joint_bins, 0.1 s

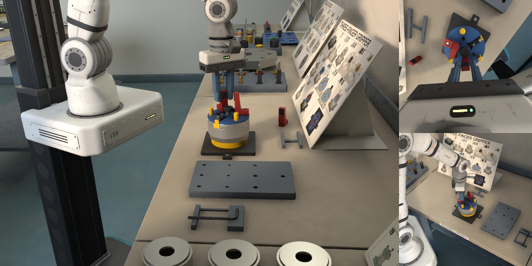R joints -17 13 127 0 40 50, 434 118 131, 0 0 -100, -55 -84 0, 24. Torso joints 524. Base. Camera 981 -771 468, -53 75 -39, 83 56 -5

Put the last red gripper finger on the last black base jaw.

128 125 127 128 132 128 56 128 128 128 128
